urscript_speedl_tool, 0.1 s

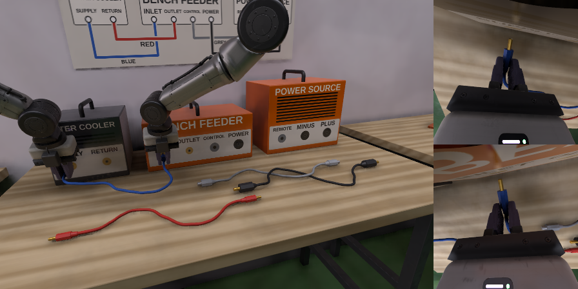R -176 280 680, -8 96 28, 96 0 26, 13. L -441 281 607, -8 96 28, 96 0 27, 13. Base. Camera 351, -1 34 94, 100 4 0

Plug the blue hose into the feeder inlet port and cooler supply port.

speedl(in_tool([0.022, -0.005, 0.009, 0.00, 0.00, 0.00]), a=5) # right
rq_move(255) # right
speedl(in_tool([0.024, 0.003, 0.009, 0.00, 0.00, 0.00]), a=5) # left
rq_move(255) # left
set_base([0.000, 0.000, 0.00])
